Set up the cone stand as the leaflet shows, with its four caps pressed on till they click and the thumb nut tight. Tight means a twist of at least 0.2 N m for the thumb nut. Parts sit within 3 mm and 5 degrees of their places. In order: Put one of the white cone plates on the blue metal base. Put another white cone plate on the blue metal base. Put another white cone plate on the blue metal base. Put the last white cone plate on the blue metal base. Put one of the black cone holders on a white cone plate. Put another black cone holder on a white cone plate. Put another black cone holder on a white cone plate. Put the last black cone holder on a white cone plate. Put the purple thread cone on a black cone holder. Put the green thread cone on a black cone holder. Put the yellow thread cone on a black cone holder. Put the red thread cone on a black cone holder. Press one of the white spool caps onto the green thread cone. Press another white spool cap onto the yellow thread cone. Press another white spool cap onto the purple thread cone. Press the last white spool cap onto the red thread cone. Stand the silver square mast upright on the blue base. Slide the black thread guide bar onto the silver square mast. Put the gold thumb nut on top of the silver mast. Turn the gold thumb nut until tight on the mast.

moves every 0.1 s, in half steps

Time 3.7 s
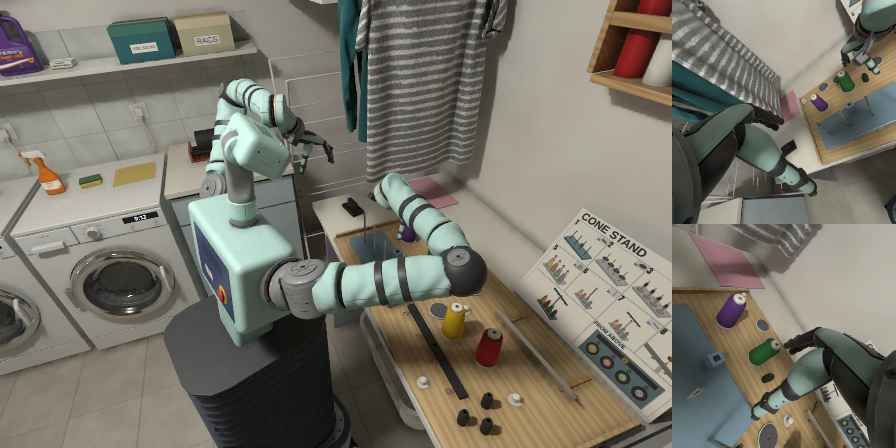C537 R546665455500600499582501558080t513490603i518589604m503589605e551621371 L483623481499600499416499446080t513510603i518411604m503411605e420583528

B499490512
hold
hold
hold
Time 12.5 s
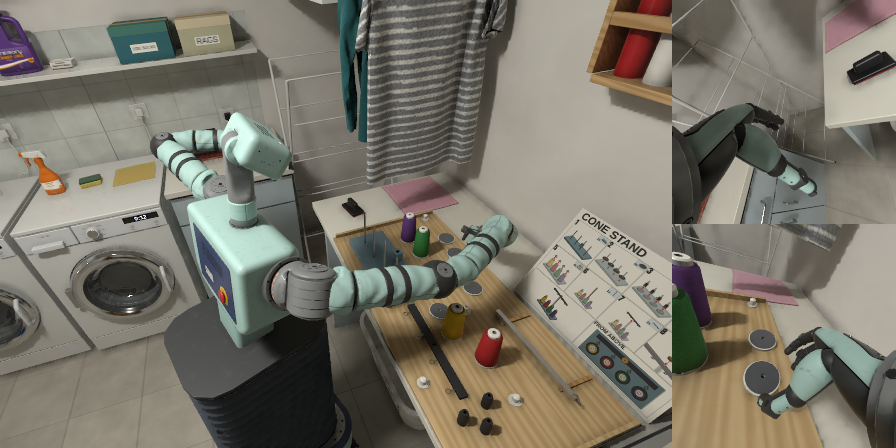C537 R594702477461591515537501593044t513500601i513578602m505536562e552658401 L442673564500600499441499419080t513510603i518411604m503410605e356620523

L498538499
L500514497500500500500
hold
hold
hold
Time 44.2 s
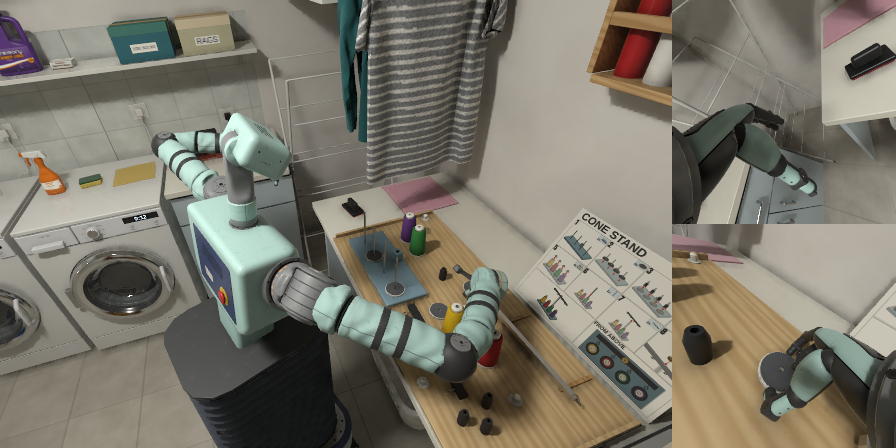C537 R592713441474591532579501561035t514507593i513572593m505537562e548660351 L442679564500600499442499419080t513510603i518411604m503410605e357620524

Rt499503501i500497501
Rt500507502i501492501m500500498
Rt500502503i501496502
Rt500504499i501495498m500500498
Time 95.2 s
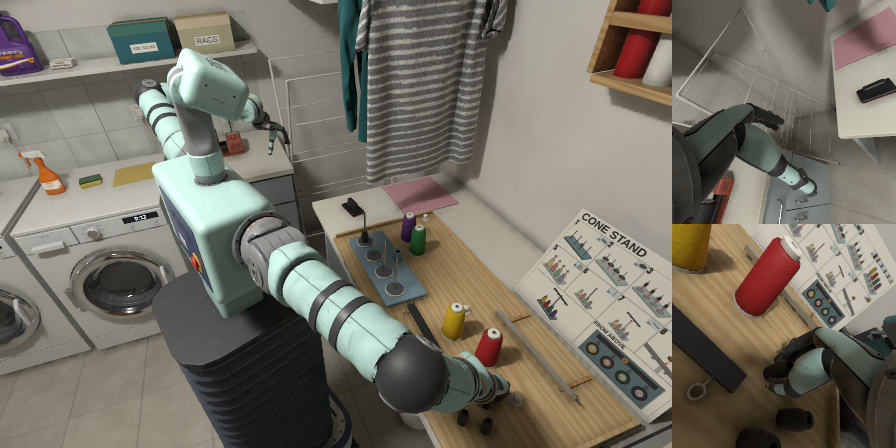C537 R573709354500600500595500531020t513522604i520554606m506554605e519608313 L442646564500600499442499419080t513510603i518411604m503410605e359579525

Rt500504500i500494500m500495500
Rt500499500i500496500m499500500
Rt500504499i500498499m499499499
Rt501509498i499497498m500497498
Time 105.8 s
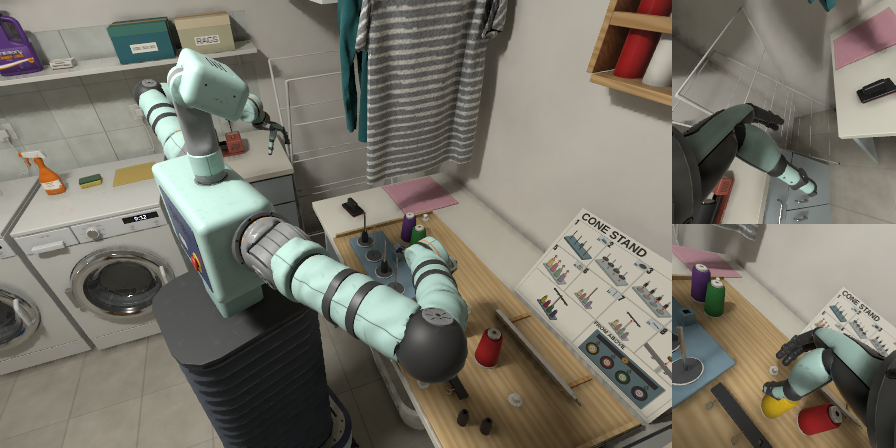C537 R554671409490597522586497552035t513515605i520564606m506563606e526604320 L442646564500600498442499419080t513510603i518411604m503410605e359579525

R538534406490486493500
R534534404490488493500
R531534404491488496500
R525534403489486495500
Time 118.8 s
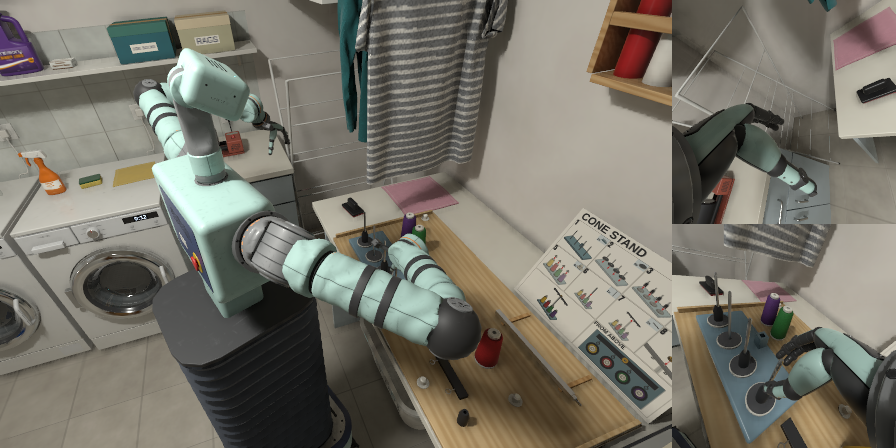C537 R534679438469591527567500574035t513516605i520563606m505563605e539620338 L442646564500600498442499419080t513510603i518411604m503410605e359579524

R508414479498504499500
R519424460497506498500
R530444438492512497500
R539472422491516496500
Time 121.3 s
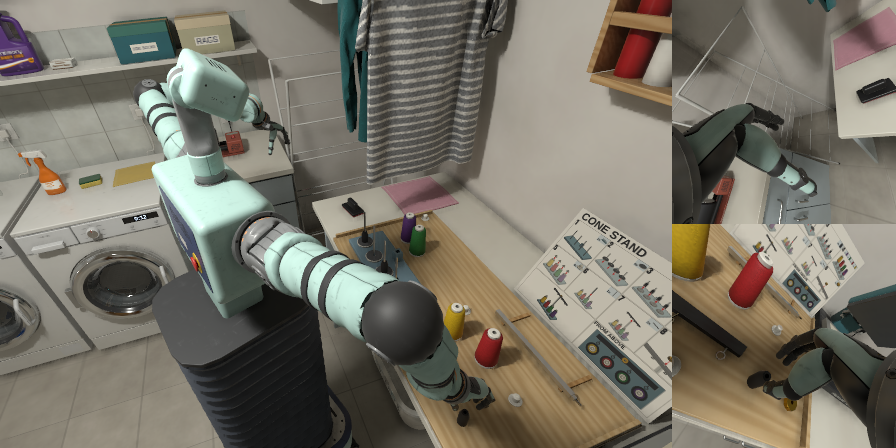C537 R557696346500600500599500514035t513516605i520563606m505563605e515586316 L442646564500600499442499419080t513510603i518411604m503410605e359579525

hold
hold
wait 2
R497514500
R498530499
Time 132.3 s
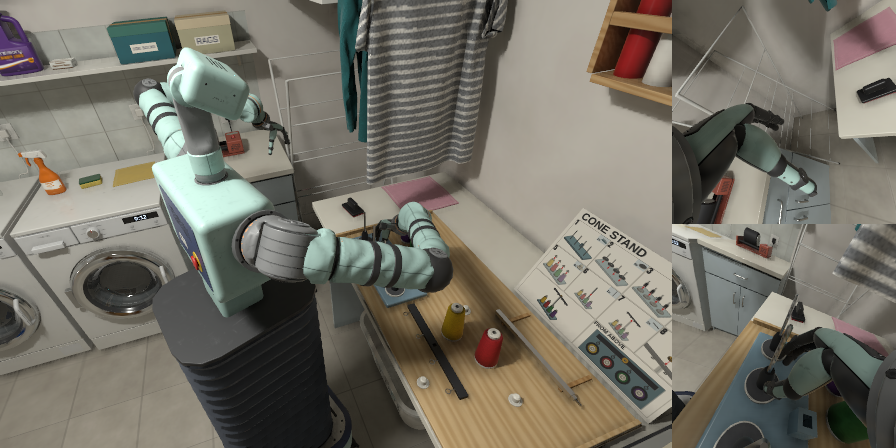C537 R526692476461592495489501599035t512516605i520563606m505563605e543636386 L442646564500600498442499419080t513510603i518411604m503410605e359579524

R553460506499516487500
R559464508499520484500e516456502
R561464511497522480500
R559462520498524479500
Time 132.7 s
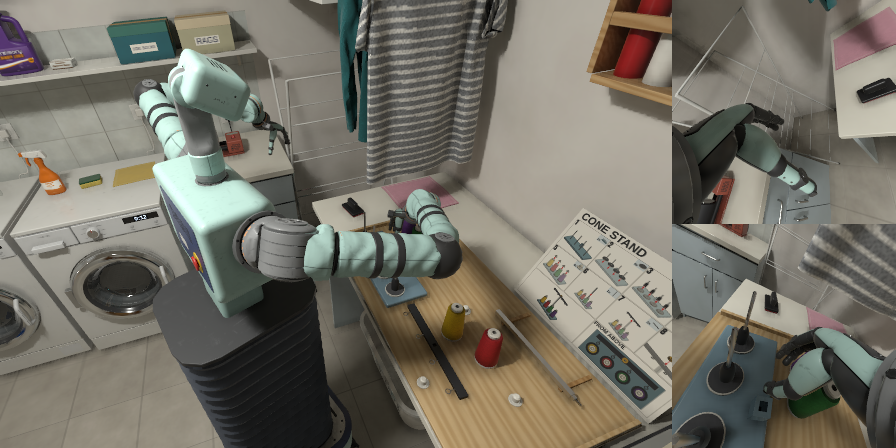C537 R539684479473596498505503600035t512516605i520563606m505563605e546626386 L442646564500600498442499419080t513510603i518411604m503410605e359579524

R556460532499526477500
R547462544497526476500
R539460555497526476500
R533464568497526476500
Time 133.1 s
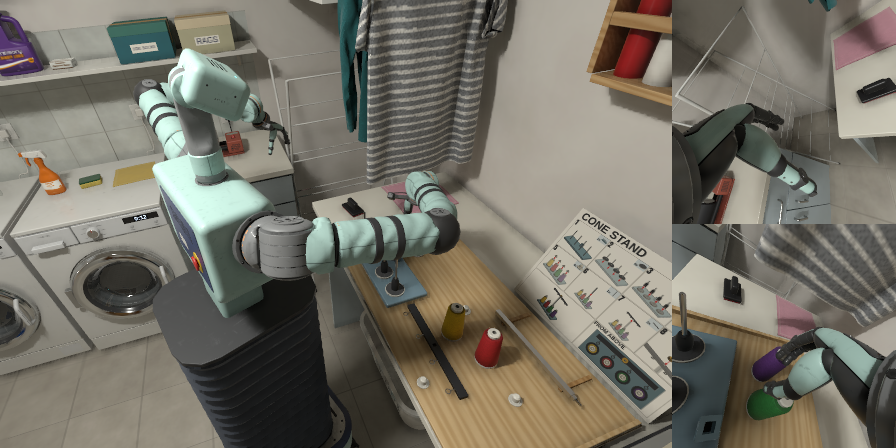C537 R550677490489599500525503597035t512516605i520563606m505563605e546617395 L442646564500600499442499419080t513510603i518411604m503410605e359579524

R530476578497526476500
R523496568498520482500
R511520540501510488500
R503526517502504494500
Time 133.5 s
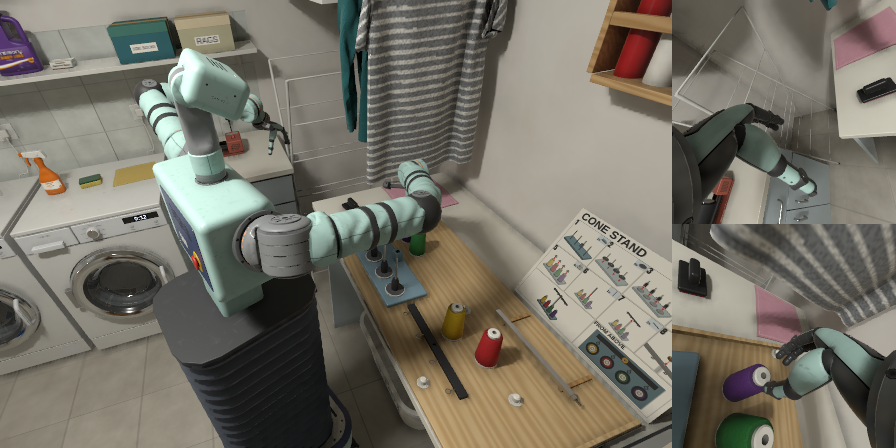C537 R554677502500600499537501593035t512516605i520563606m505563605e541616410 L442646565500600498442499419080t513510603i518411604m503410605e359579524

R499514502
hold
hold
hold
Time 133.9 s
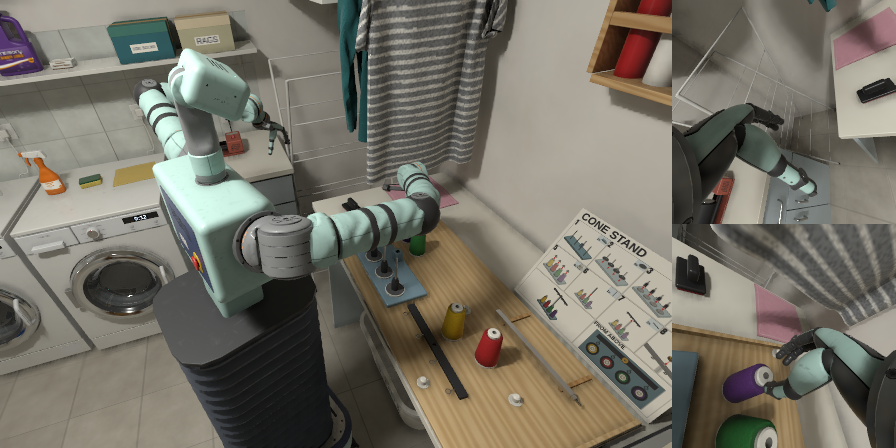C537 R554679503500600500537500593035t512516605i520563606m505563605e540618410 L442646564500600499442499419080t513510603i518411604m503410605e359579524

hold
hold
R498496499
hold
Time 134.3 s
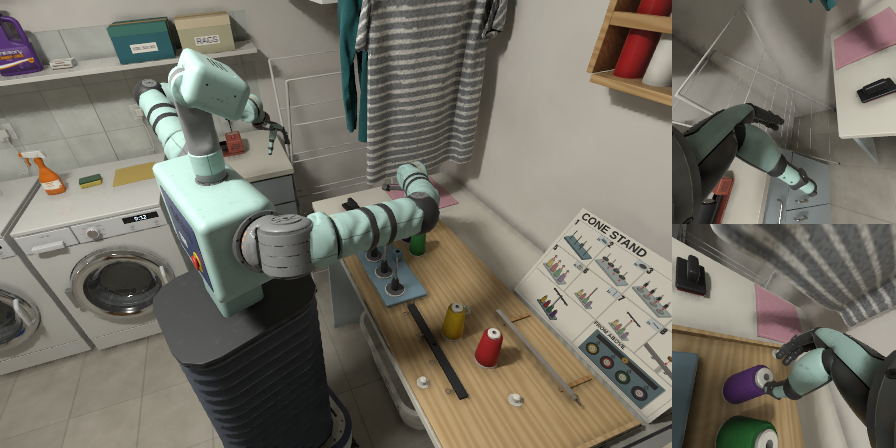C537 R554679503500600500537500593035t512516605i520563606m505563605e540618411 L442646564500600498442499419080t513510603i518411604m503410605e359579524

hold
hold
R500514497t500498500i500501500m500501500
R500532497t500493500i500507500m500507500
R499542494t500488500i500513500m500512500
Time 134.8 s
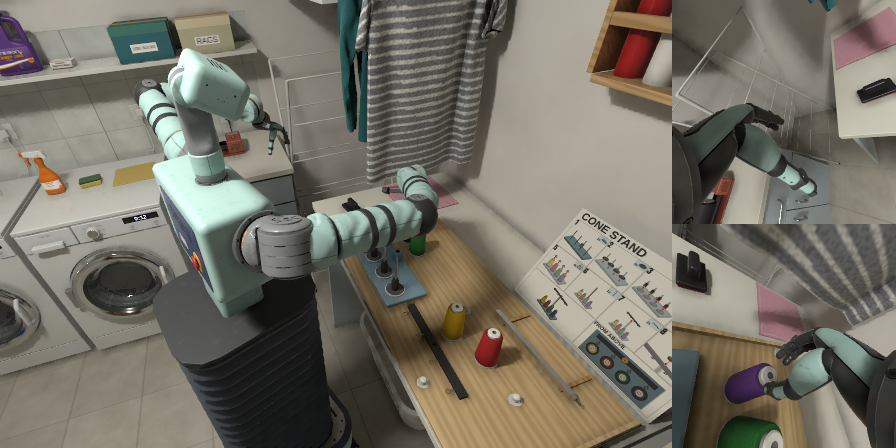C537 R554682503501600499537500593036t512515605i520563606m505564605e539620411 L442646564500600498442499419080t513510603i518411604m503410605e359579524

R497544493
R496536495
R498526496
R497512498
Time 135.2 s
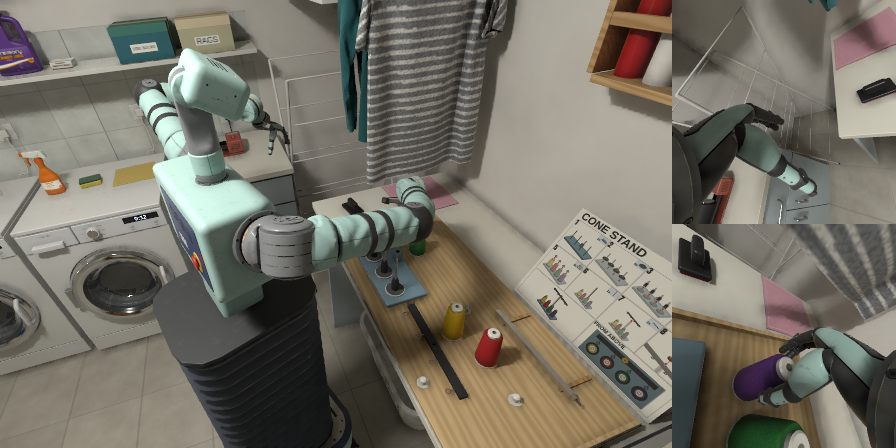C537 R554691503500600499537500593058t512504605i520576606m505575605e537625412 L442646564500600498442499419080t513510603i518411604m503410605e359579524

hold
hold
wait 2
R501496496
hold
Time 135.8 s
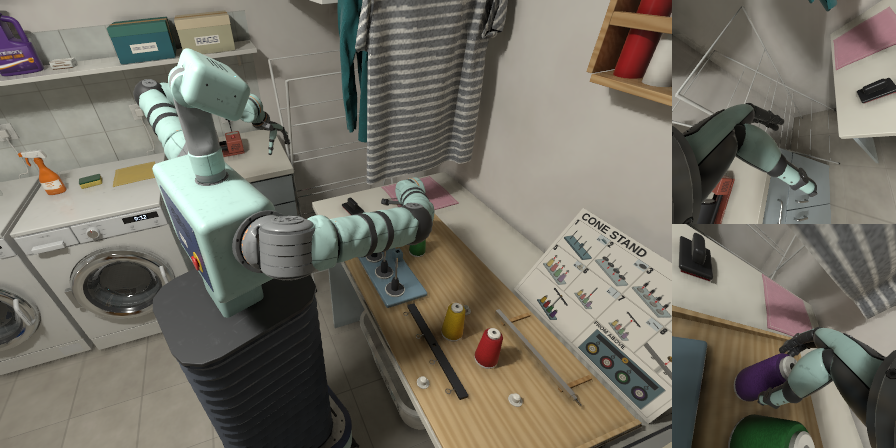C537 R554692503501600500537500593059t512504605i520576606m505575605e537625412 L442646564500600498442499419080t513510603i518411604m503410605e359579524

R501496496
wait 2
Ri500499500m500497500
Rt500502500i500497500m500495500
R500498497m500495500
Rt500503500i500497500m500495500
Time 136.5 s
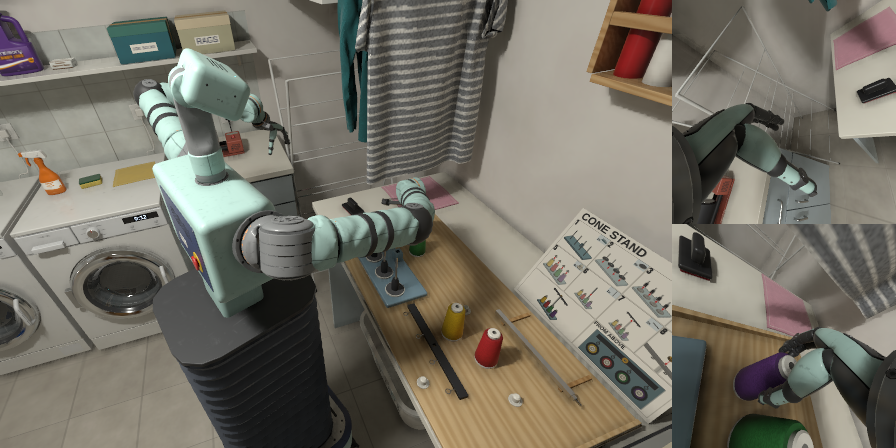C537 R554692503501600500537500593055t512505605i520574606m505571605e537626412 L442646564500600498442499419080t513510603i518411604m503410605e359579524

Ri500496500m500495500
Rt500502500m500495500
Rt500503500i500496500m500495500
Ri500496500m500495500
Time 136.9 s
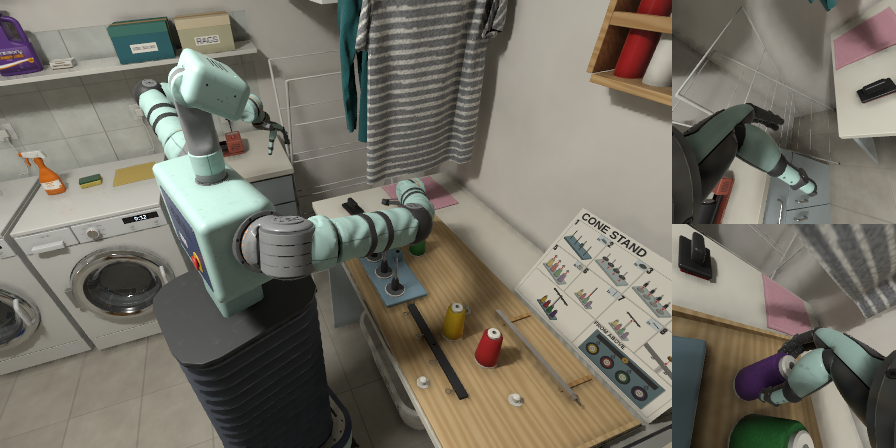C537 R554692503500600500537500593049t512507605i520570606m505566605e537626412 L442646564500600498442499419080t513510603i518411604m503410605e359579524

Ri500496500m500495500
Rt500503500i500495500m500494500
Rt500499500i500494500m500499500
Ri500494500
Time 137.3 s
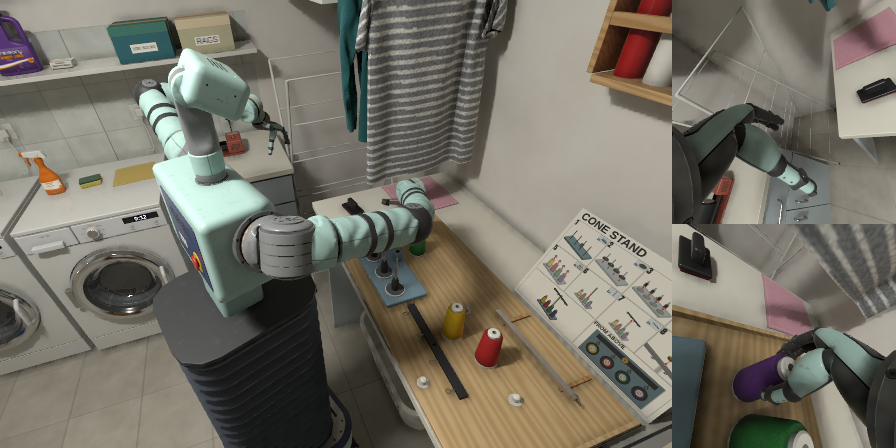C537 R554692503500600500537500593042t513508605i520565606m505562606e537626412 L442646564500600498442499419080t513510603i518411604m503410605e359579524

Ri500494499m500501499
Ri500498499m500498499
Rt501507499i499497499m500495499
R498494496t501515498i499494499m500492498
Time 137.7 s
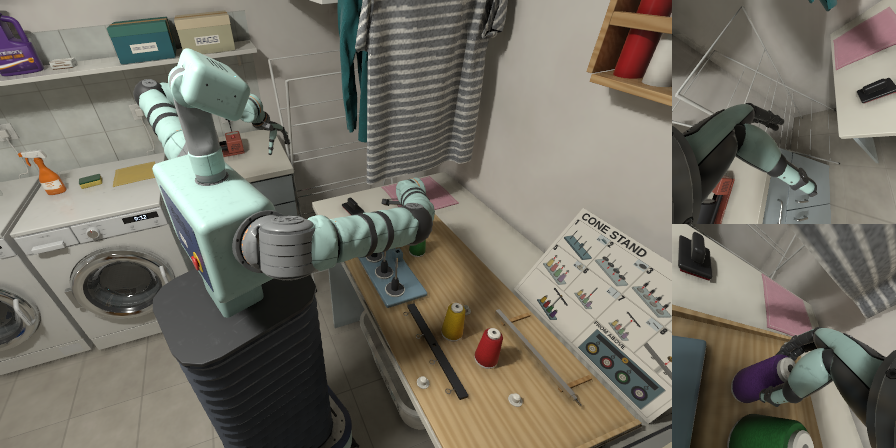C537 R554692503501600500537500593041t512507605i520561605m505561605e537626412 L442646564500600498442499419080t513510603i518411604m503410605e359579524

R498482496t501519498i499491499m500492498
R500464497t501515499i499492499m500493498
R500438497t501513499m500492498e511460498
R501414496t501514498i499491498
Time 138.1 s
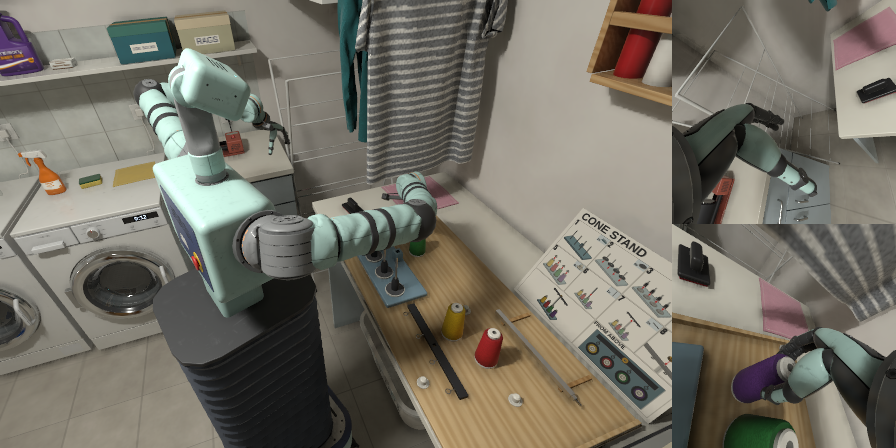C537 R554685503501600500537500593038t513509605i520560606m506560605e539621411 L442646564500600498442499419080t513510603i518411604m503410605e359579524

R499400492t501516498m499491498
R496396482t501519498i499490498
R492398467499498502500t501520497m499491497
R486408451499496502500m500491497
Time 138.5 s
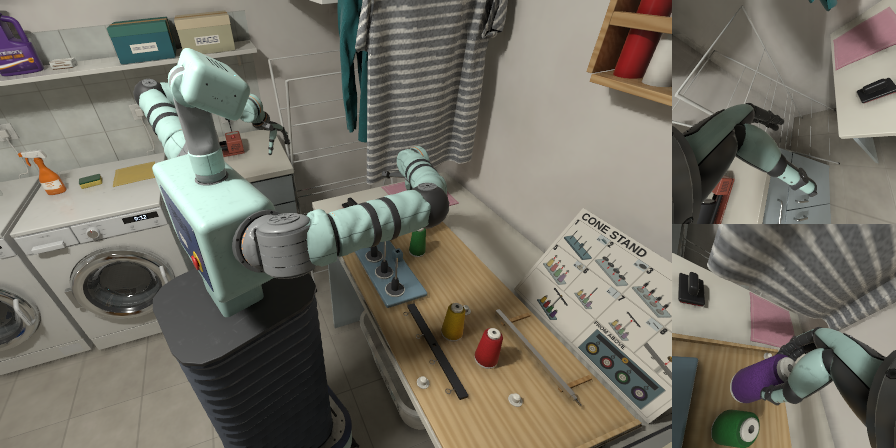C537 R554666500501600500537500593038t513509605i521559606m505559605e543608405 L442646564500600498442499419080t513510603i518411604m503410605e359579524

R478420430500494500500
R475436415500492500500
R472456406499492502500e517462411
R468472401499492502500e511466412
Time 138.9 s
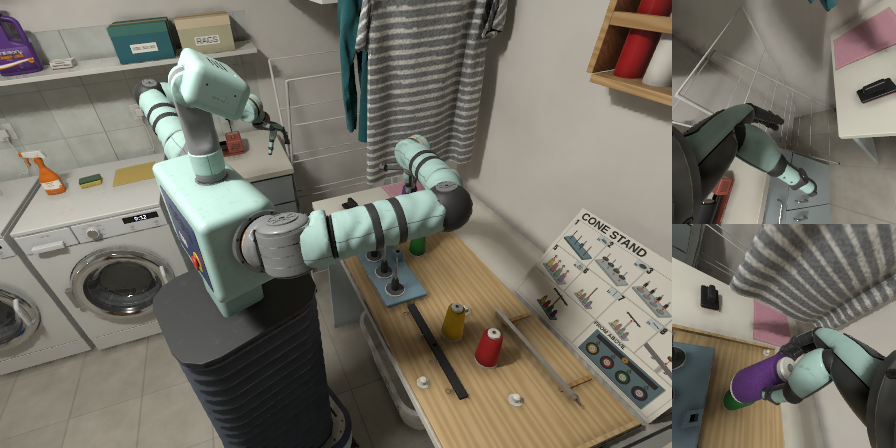C537 R549651485501600501533499595038t512509605i521559606m505559605e548598387 L442646564500600498442499419080t513510603i518411604m503410605e359579524

R467484398498490503500e505480407
R468492396498490503500
R468496396497492500500
R465498398497492500500
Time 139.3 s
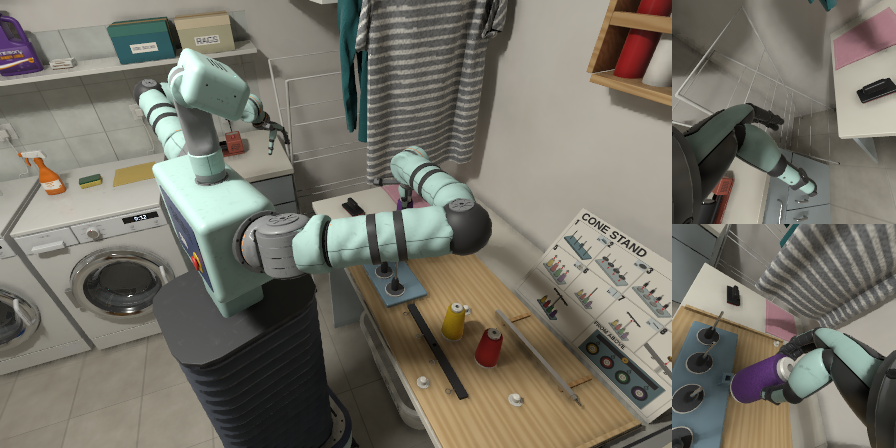C537 R541648460502600500526499597038t512509605i521559606m505559605e548594366 L442646564500600498442499419080t513510603i518411604m503410605e359579524

R466502397499492502500
R469510402498494503500
R478516428498496503500
R486520458499496502500
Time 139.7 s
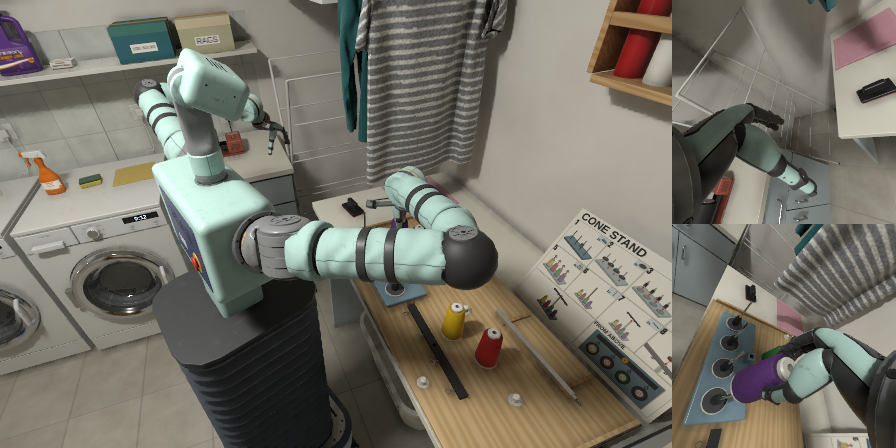C537 R535650440501600500522500598038t512509605i521559606m505559605e543593347 L442646564500600498442499419080t513510603i518411604m503410605e359579524

R493514483
R498504496
R498498499
hold
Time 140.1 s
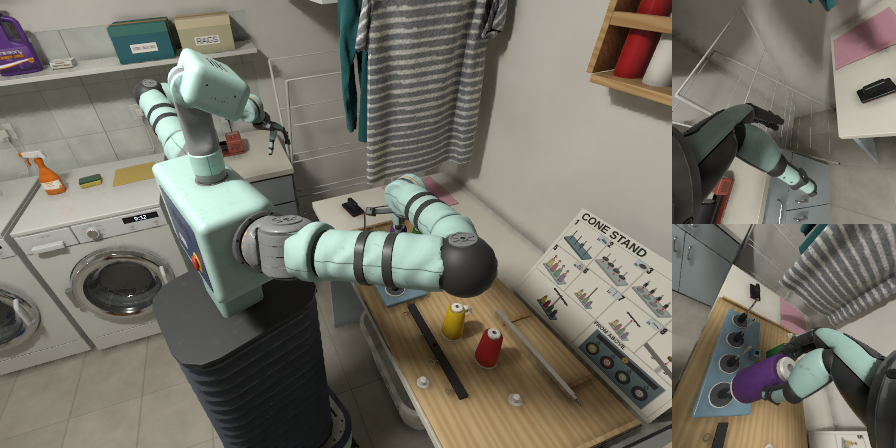C537 R534653439500600500520500598038t512509605i521559606m505559605e542594345 L442646564500600498442499419080t513510603i518411604m503410605e359579525

hold
hold
R500500497
R500506500
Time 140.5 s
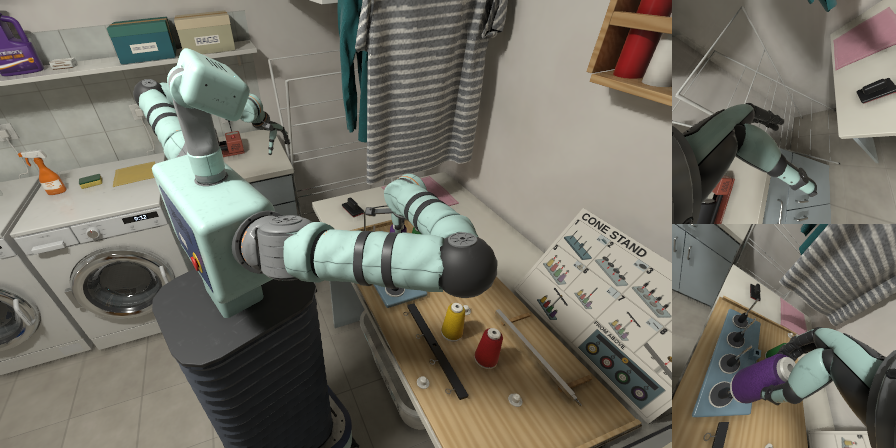C537 R534653438500600500520500598038t512509605i521559606m505559605e542594345 L442646564500600499442499419080t513510603i518411604m503410605e359579524

R500508500
R498506499
R498508499
R500512497
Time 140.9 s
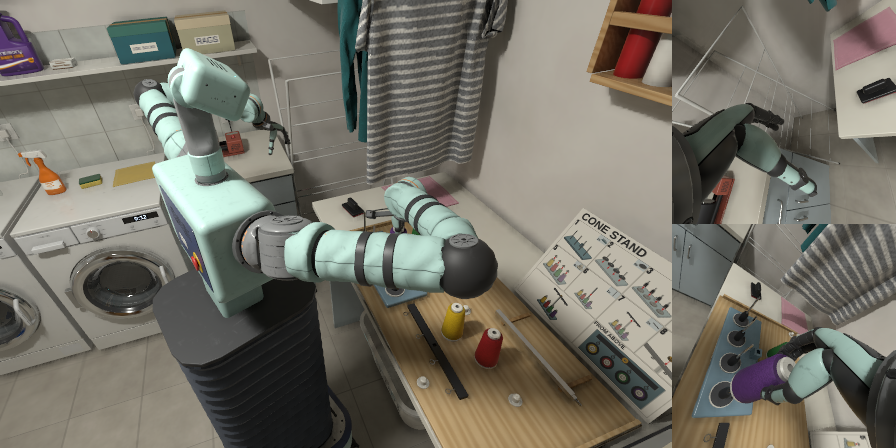C537 R534655439500600500520500598038t512509605i521559606m505559605e542595346 L442646564500600498442499419080t513510603i518411604m503410605e359579524

R498524496
R497536498
R500548497
R501558498
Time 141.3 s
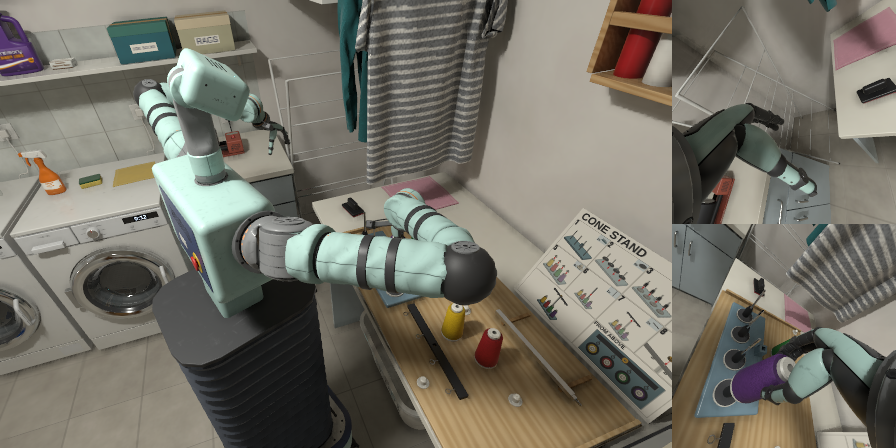C537 R534664438500600499520500598038t512509605i521559606m505559605e543600347 L442646564500600498442499419080t513510603i518411604m503410605e359579524

R500564497
R498564496
R498560496
R497556498
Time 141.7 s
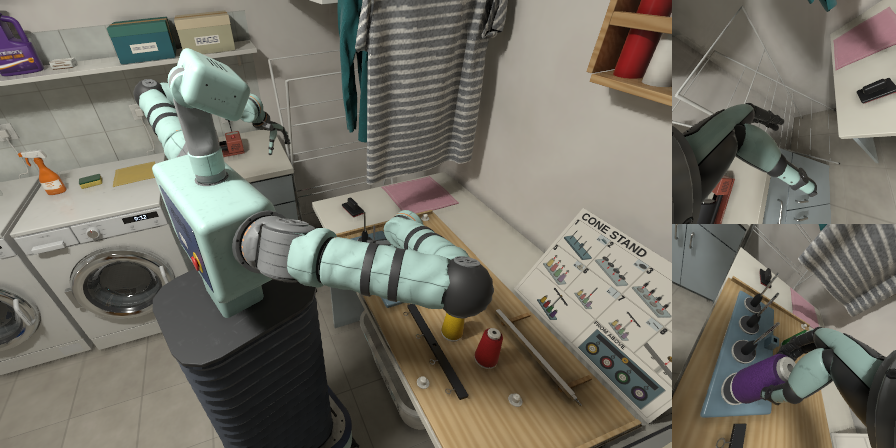C537 R534678438500600499520501598038t512509605i521559606m505559605e544609348 L442646564500600498442499419080t513510603i518411604m503410605e359579524

R498542499
R498528499e501516508
R498512499
hold
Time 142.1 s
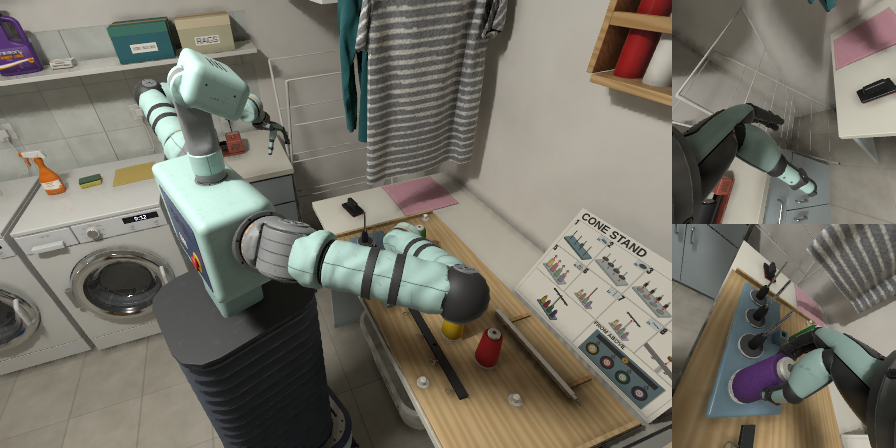C537 R534685438501600500520500598038t512509604i521559606m505559605e545614349 L442646564500600499442499419080t513510603i518411604m503410605e359579524

Rt502519498m500491497
hold
Rt502515498i498493498m500493497
Rt500505500i499498500m500498500
Rt499500500i500501500m500501500
R500500497t500499500i501502500m500502500
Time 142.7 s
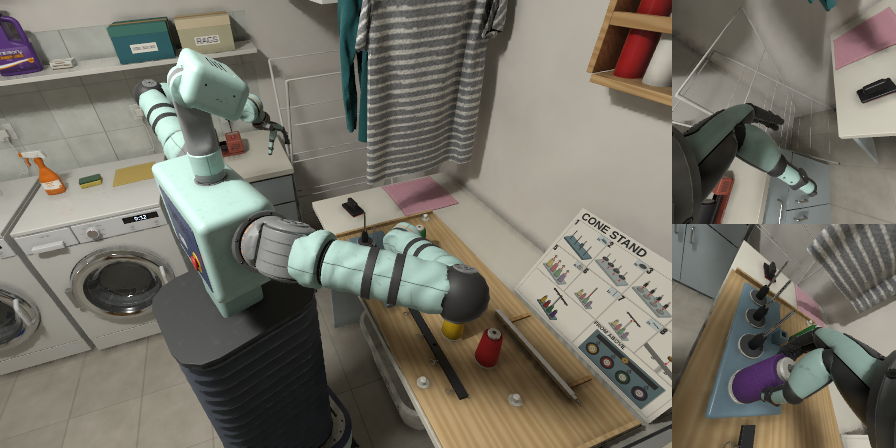C537 R534685439501600500520500598040t512507604i520560606m505559605e545614350 L442646564500600498442499419080t513510603i518411604m503410605e359579525

Rt500499500i501502500m500502500
Rt500498500i500503500m500503500
Rt500496500i500507500m500507500
Rt500491500i499514500m500514500
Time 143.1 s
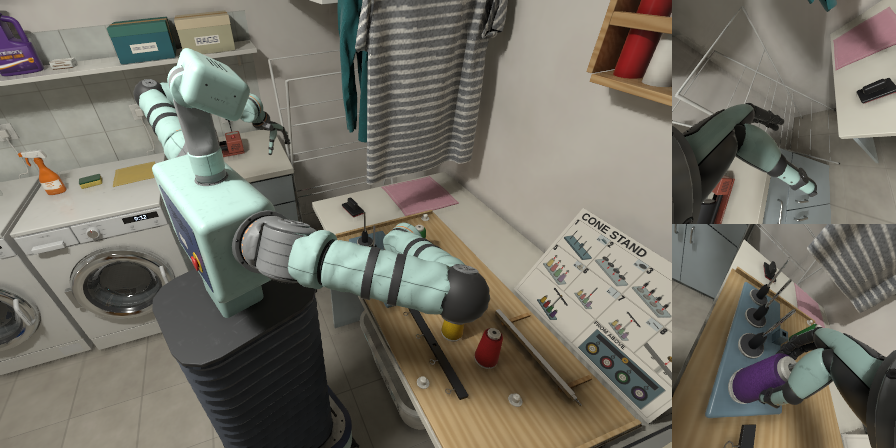C537 R534686438500600500520500598044t512505604i521562606m505562605e545614350 L442646564500600498442499419080t513510603i518411604m503410605e359579524

Rt500494500
Rt501499500m500508500
R498494499t501504500
R500478497
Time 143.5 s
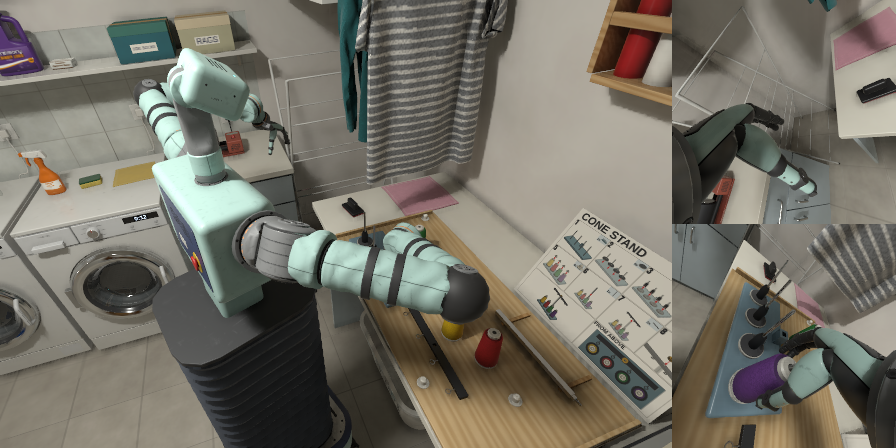C537 R534686438500600500520500598062t513500605i520575606m506575605e545614350 L442646564500600498442499419080t513510603i518411604m503410605e359579524

R501458498
R502442501t500501500
R504436505500502500500
R510442520500506500500
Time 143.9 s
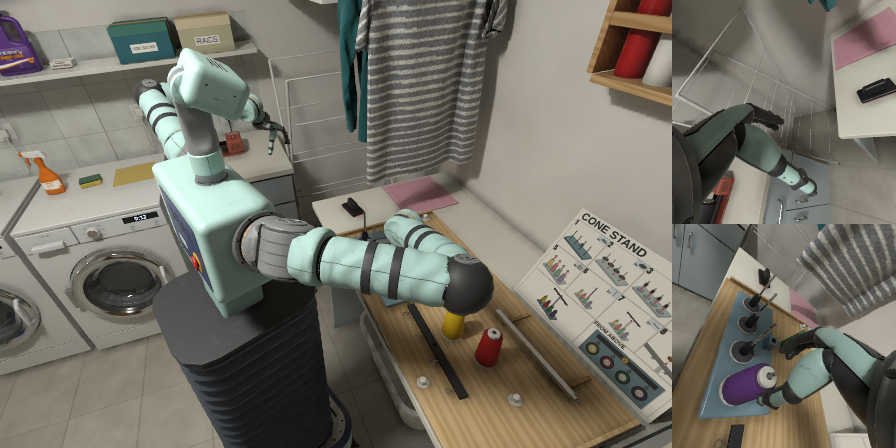C537 R535676439501600500521500598060t513502605i520575606m506575605e545606349 L442646564500600498442499419080t513510603i518411604m503410605e359579524

R520452537500512500500
R529468553500520500500
R533486563500528500500
R537498566500532500500
